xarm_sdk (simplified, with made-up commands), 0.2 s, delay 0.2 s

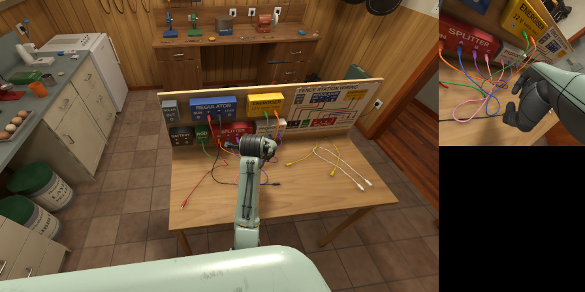R 269 564 186, 9 0 -100, 63 77 6, 11, tips 22 35 129, 23 77 131, 8 53 90, -13 48 79. Base. Head 83 48. Camera 39 78 847, 8 66 -74, 99 -12 0
arm.set_servo_cartesian([269.4, 563.6, 186.0, 176.6, 4.1, 140.5])
arm.set_gripper_position(81)
arm.move_thumb(21.9, 35.1, 128.6)
arm.move_index(23.5, 77.4, 130.7)
arm.move_middle(8.0, 52.9, 89.8)
arm.move_ring(-13.4, 48.2, 79.4)
base.move(0.0, 0.0, 0.0)
head.move(83.2, 48.0)

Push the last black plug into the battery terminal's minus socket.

arm.set_servo_cartesian([317.1, 544.7, 142.7, 175.8, 12.6, 152.8])
arm.set_gripper_position(79)
arm.move_thumb(22.0, 34.9, 128.7)
arm.move_index(23.5, 77.9, 130.6)
arm.move_middle(8.0, 52.9, 89.9)
arm.move_ring(-13.4, 48.7, 79.0)
